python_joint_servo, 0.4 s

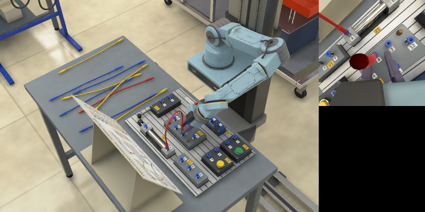R joints -87 67 -77 98 33 47 25, 544 320 78, 56 -31 -77, -50 -87 0, 27. Torso joints 455. Base. Camera 1206 1143 1398, -37 -56 -74, -80 60 -5
arm.servo_j([-1.515, 1.176, -1.347, 1.703, 0.568, 0.824, 0.443])
arm.gripper.move(0.027)
torso.move(0.455)
base.move(0.000, 0.000, 0.000)

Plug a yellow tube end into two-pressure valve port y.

arm.servo_j([-1.524, 1.170, -1.355, 1.702, 0.556, 0.837, 0.446])
arm.gripper.move(0.028)
